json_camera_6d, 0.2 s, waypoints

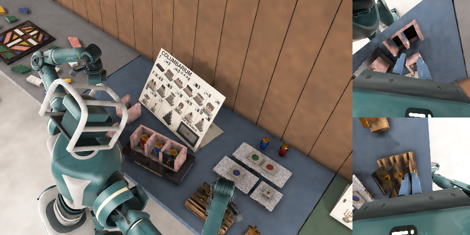R 152 371 1322, -4 66 75, -65 56 -52, 5. L -336 -110 1518, -4 66 75, -9 -75 65, 31. Base. Camera 1308, 4 -65 -75
{"right": {"position": [0.152, 0.371, 1.322], "rotation": [0.763, 0.506, -0.402, -0.645, 0.558, -0.522], "gripper": 0.005}, "left": {"position": [-0.336, -0.110, 1.518], "rotation": [-0.996, 0.037, -0.087, -0.085, -0.754, 0.652], "gripper": 0.031}, "base": [0.000, 0.000, 0.000]}

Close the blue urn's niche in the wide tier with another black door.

{"right": {"position": [0.152, 0.363, 1.312], "rotation": [0.764, 0.506, -0.401, -0.644, 0.557, -0.524], "gripper": 0.000}, "left": {"position": [-0.336, -0.110, 1.518], "rotation": [-0.996, 0.037, -0.087, -0.085, -0.754, 0.652], "gripper": 0.031}, "base": [0.000, 0.000, 0.000]}
